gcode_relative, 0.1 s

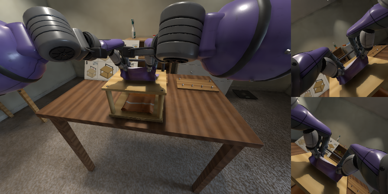R 610 -10 233, 51 11 -85, 85 7 52, 0, tips 12 37 125, 17 51 126, 4 52 126, -12 47 122. L 623 76 230, 45 -25 -86, -80 32 -52, 0, tips 16 -39 126, 26 -51 126, 4 -51 126, -12 -47 122. Base. Head 0 35. Camera 229 0 364, 82 0 -57, 0 -100 0

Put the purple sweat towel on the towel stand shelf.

T1 G91 G1 X-4.9 Y0.2 Z-6.3 A-0.1 B-1.0 C0.1 S0.5
T2 G91 G1 X-4.7 Y-0.1 Z-6.8 A0.0 B-0.9 C0.1 S0.0
